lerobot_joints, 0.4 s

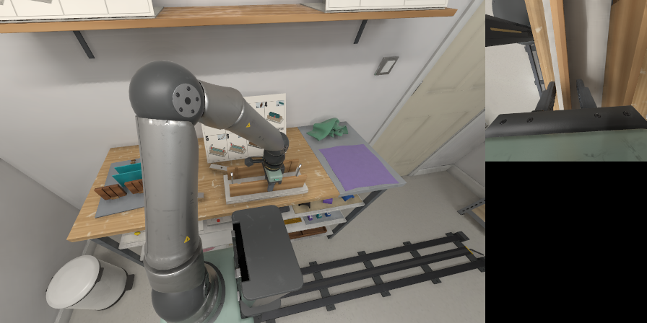R joints 100 25 -40 119 23 43 26, -257 -309 936, 0 0 -100, -2 -100 0, 36. Torso joints 516. Base. Head -100 48. Camera -81 72 1526, -12 -66 -74, -98 17 0
{"j1.pos": 100.0, "j2.pos": 25.2, "j3.pos": -40.1, "j4.pos": 119.5, "j5.pos": 23.4, "j6.pos": 43.1, "j7.pos": 26.1, "grip.pos": 33, "t1.pos": 516.0, "forward.pos": 0.0, "left.pos": 0.0, "turn_left.pos": 0.0, "pan.pos": -100.0, "tilt.pos": 48.0}

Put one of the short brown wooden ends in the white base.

{"j1.pos": 99.4, "j2.pos": 24.5, "j3.pos": -40.7, "j4.pos": 119.3, "j5.pos": 22.8, "j6.pos": 43.9, "j7.pos": 26.7, "grip.pos": 33, "t1.pos": 516.1, "forward.pos": 0.1, "left.pos": 0.0, "turn_left.pos": 0.0, "pan.pos": -99.9, "tilt.pos": 48.0}
